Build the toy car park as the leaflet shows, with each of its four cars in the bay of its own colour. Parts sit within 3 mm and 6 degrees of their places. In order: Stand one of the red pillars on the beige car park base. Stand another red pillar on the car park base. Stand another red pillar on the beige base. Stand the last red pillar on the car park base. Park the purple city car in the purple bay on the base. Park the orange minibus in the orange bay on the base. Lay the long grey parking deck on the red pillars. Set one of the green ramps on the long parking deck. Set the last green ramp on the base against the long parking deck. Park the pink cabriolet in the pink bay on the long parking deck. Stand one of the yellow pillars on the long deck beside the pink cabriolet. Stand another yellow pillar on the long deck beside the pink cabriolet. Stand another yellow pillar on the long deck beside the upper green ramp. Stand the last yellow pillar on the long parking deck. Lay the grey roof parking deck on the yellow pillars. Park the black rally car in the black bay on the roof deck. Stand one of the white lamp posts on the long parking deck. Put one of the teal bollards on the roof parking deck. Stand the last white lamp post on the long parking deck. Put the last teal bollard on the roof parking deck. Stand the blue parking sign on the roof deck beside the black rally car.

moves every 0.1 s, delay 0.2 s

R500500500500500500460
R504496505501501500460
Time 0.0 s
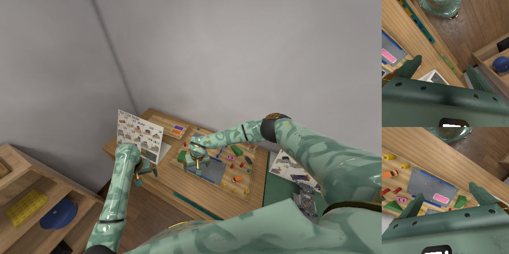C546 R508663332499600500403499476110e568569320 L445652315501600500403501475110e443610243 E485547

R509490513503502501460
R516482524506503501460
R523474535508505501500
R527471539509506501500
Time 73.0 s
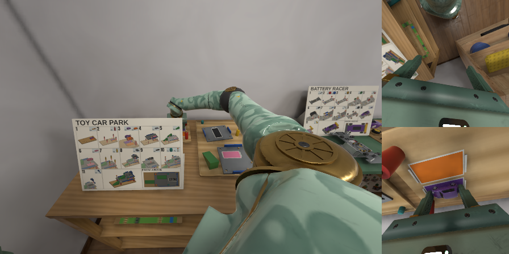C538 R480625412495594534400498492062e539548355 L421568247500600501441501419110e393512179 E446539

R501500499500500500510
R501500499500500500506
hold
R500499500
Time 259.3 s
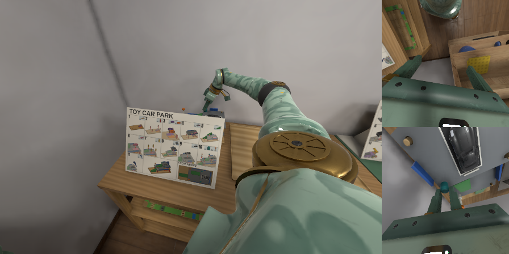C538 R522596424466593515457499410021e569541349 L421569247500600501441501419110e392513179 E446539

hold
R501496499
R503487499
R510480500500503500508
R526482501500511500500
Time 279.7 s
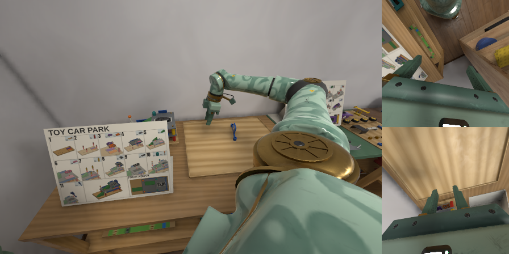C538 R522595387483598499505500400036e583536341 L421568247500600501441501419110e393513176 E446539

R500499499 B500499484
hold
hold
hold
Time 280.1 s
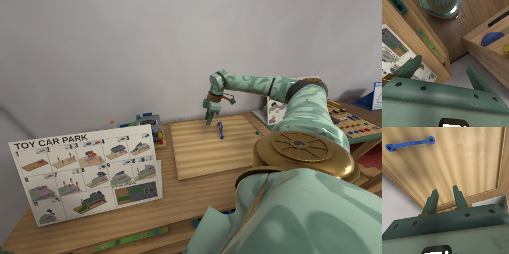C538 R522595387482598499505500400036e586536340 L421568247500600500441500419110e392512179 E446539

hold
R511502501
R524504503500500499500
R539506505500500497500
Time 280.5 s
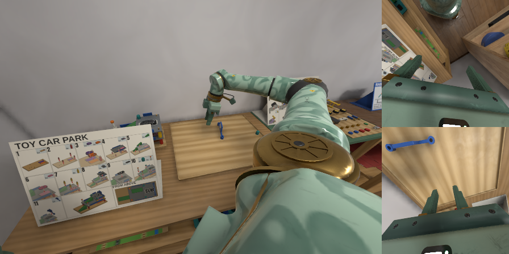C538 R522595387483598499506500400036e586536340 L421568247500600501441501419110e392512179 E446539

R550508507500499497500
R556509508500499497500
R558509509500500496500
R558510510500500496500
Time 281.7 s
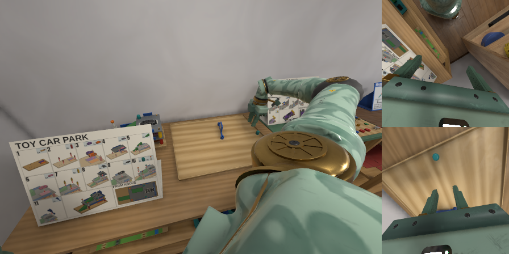C538 R590607400496600499507500400036e596532330 L421568247500600501441501419110e392513179 E446539

R525504506500500498500
R512502504
hold
hold
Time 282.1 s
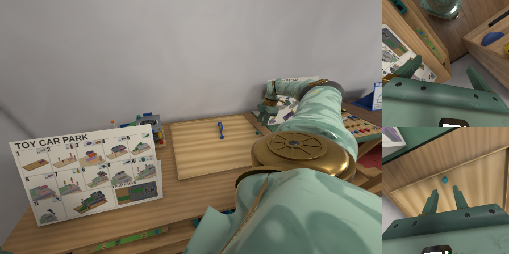C538 R605610403499600500507500400036e592535335 L421568247500600501441501419110e392512179 E446539

hold
R500510499501500500500
R500522499501500501500
R500530499
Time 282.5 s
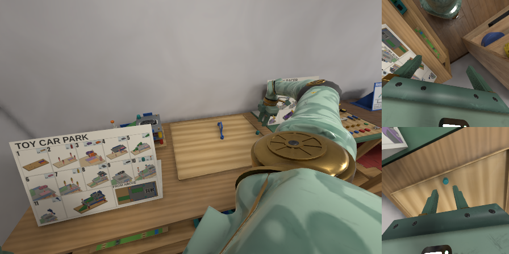C538 R605611404500600500507500400036e591536335 L421568247500600501441501419110e392513179 E446539

R500532499
R501526500
R501516500
R501510500
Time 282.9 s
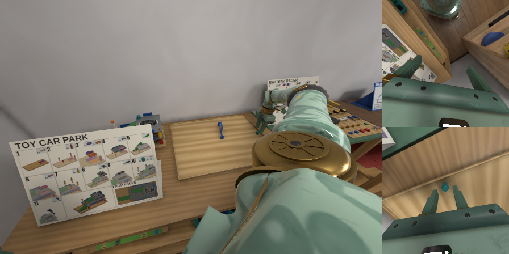C538 R605624403499600501507501400036e588540338 L421568247500600501441501419110e392512179 E446539

R501508500
R500506500
R500503500
hold
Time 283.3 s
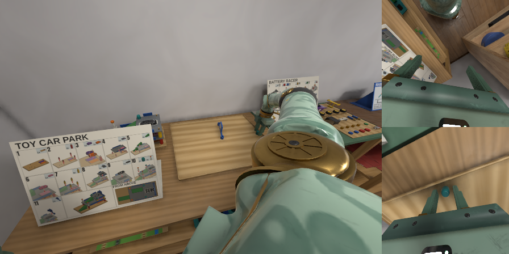C538 R605628404499600501507501400036e584543341 L421568247500600501441501419110e392512179 E446539

hold
R500500499500500500464
hold
hold
hold
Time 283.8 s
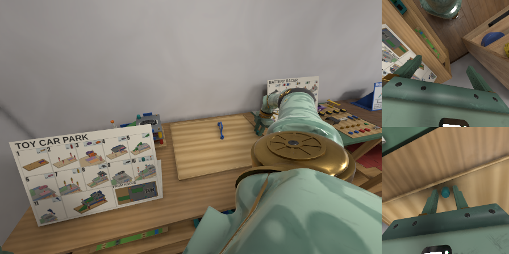C538 R605629404499600501507501400036e583543341 L421568247500600501441501419110e392513179 E446539

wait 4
R501500500
hold
hold
hold
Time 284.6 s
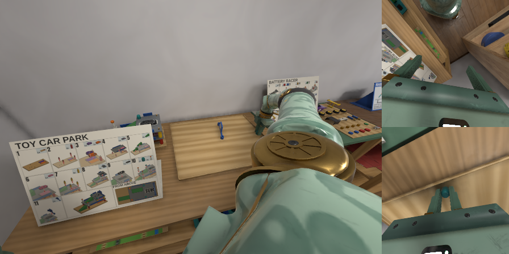C538 R606629404499600501507501400019e583543342 L421568247500600501441501419110e392512179 E446539

R496488498
R488476497500499500500
R471471494500491500500
R453473491499483500500
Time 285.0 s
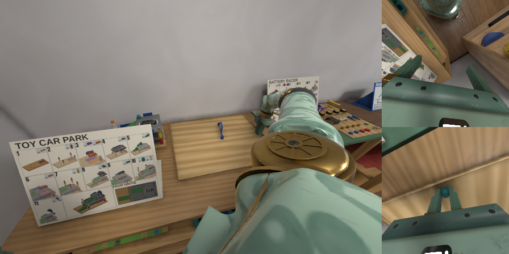C538 R605627403499600501507501400019e585542340 L421568247500600501441501419110e392512179 E446539

R442476490499480500500
R437480489499479500500
R436482488499479501500
R436483487499479501500
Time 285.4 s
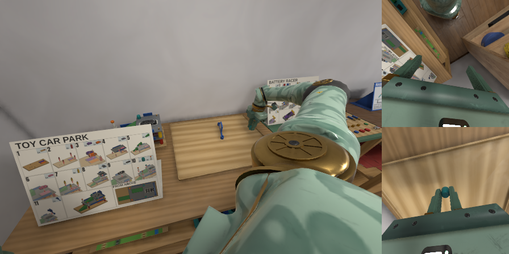C538 R587616400500600500527501404019e594534333 L421568247500600501441501419110e392512179 E446539

R436484487499479501500
R436485487499480500500
R436486487499480500500
R436486487499479500500
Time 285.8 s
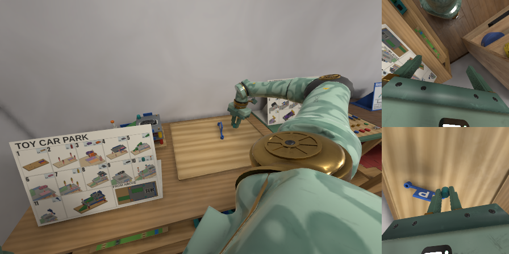C538 R560608395499600500556501417019e593532334 L421568247500600501441501419110e392512179 E446539

R436487488500479501500
R436487488500480501500
R436486488499480500500
R436486488500479500500
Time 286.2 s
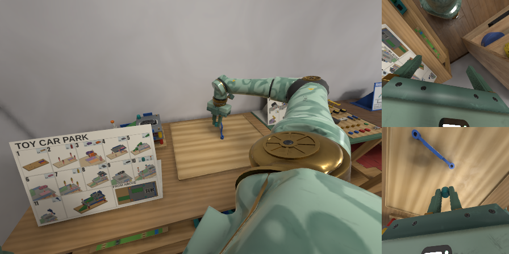C538 R532602390500600500579500438019e585535341 L421568247500600501441501419110e392512179 E446539

R436487488500479500500
R436487487500480500500e452510518
R437487488500480501500e448504516
R436488488500479501500
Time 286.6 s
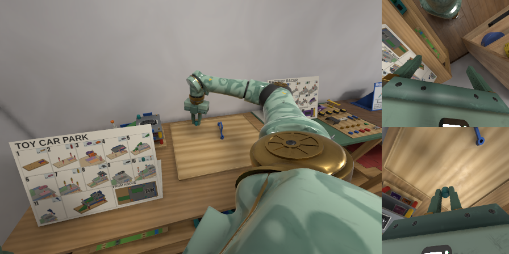C538 R504596385500600500594500466019e568543350 L421568247500600501441501419110e392512179 E446539

R436491488500479500500
R435493488500479500500
R436495487500479501500
R436497487501479501500
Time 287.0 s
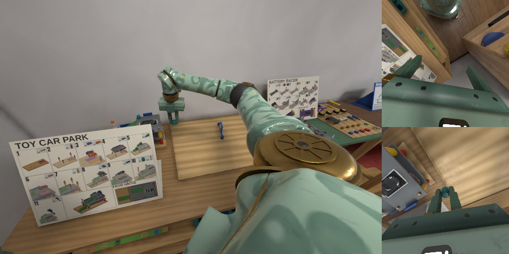C538 R476591379501600499600499497019e544544356 L421568247500600501441501419110e393512179 E446539

R437499488501479501500
R442502489501480501500
R458508492501486501500
R477513496500493501500
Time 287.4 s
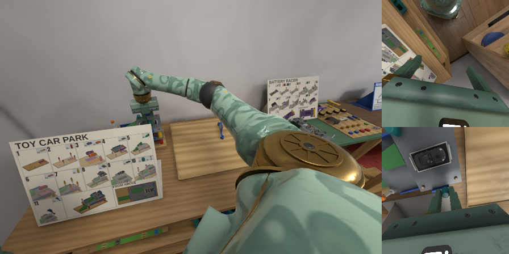C538 R448589374501600499596499528019e517542353 L421568247500600501441501419110e393512179 E446539

R492511499500498501500
hold
hold
R500500500
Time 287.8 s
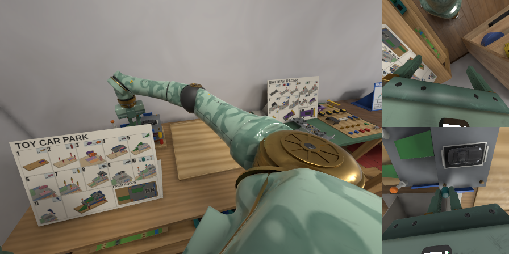C538 R436593371500600500591500541019e504543348 L421568247500600501441501419110e393512179 E446539

R500500500
hold
R501502501
R500504501
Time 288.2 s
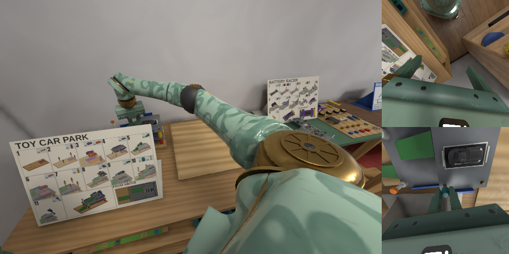C538 R435593372500600500591500541019e504543348 L421568247500600501441501419110e393512179 E446539

R499505501
R499505501
R500504500
R500503500
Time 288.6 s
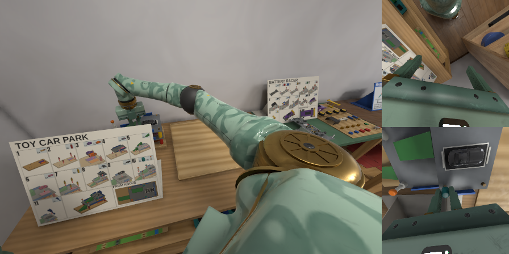C538 R435595372500600500591500541019e504544348 L421568247500600501441501419110e393512179 E446539

R500502500
R500502499
R501502499
R501502500
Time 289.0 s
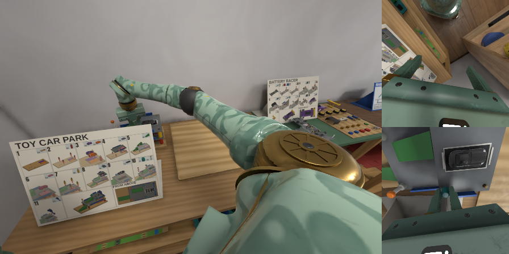C538 R435597372500600500591500541019e503545347 L421568247500600501441501419110e393512179 E446539

R500503500
R500504500
R500503500
hold
